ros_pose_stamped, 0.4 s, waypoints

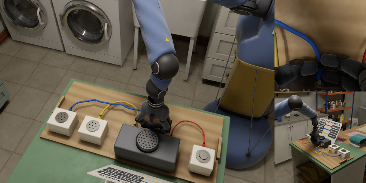R 690 -455 896, 1 1 -100, -6 100 1, 5, tips 0 -15 158, 15 10 160, -15 15 160. Base. Camera 1268 -310 1858, -60 -23 -77, -36 93 1
pose: {position: {x: 0.6899, y: -0.4552, z: 0.8963}, orientation: {x: -0.031, y: 0.999, z: 0.004, w: 0.006}}
gripper: {position: 0.0052}
thumb: {thumb_x: 0.0000, thumb_y: -0.0154, thumb_z: 0.1580}
index: {index_x: 0.0152, index_y: 0.0098, index_z: 0.1601}
middle: {middle_x: -0.0152, middle_y: 0.0149, middle_z: 0.1599}
base: {forward: 0.0000, left: 0.0000, turn_left: 0.000}

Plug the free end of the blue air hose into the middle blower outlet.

pose: {position: {x: 0.6976, y: -0.4544, z: 0.8959}, orientation: {x: -0.028, y: 1.000, z: 0.004, w: 0.008}}
gripper: {position: 0.0000}
thumb: {thumb_x: 0.0000, thumb_y: 0.0004, thumb_z: 0.1481}
index: {index_x: 0.0152, index_y: -0.0033, index_z: 0.1524}
middle: {middle_x: -0.0152, middle_y: 0.0014, middle_z: 0.1522}
base: {forward: 0.0000, left: -0.0001, turn_left: 0.000}
